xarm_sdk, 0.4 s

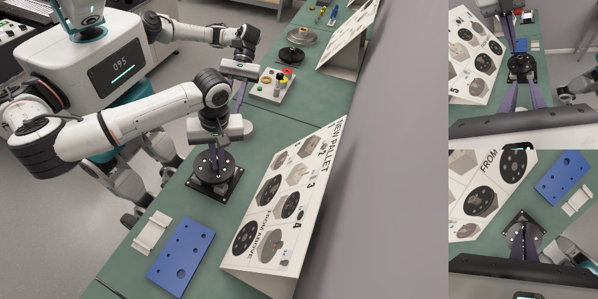R 512 -84 143, 0 0 -100, -84 -55 0, 4. L 451 110 147, 12 -78 -62, -99 -16 0, 30. Base. Camera 710 -409 695, -29 54 -79, 89 46 -1
right.set_servo_cartesian([511.6, -84.4, 143.4, -179.7, -0.1, -57.0])
right.set_gripper_position(29)
left.set_servo_cartesian([451.4, 109.7, 147.4, 179.7, -51.9, -80.9])
left.set_gripper_position(197)
base.move(0.0, 0.0, 0.0)

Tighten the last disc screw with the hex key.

right.set_servo_cartesian([511.7, -84.5, 149.3, -180.1, 0.2, -83.6])
right.set_gripper_position(0)
left.set_servo_cartesian([452.0, 109.6, 147.1, 179.7, -51.9, -80.8])
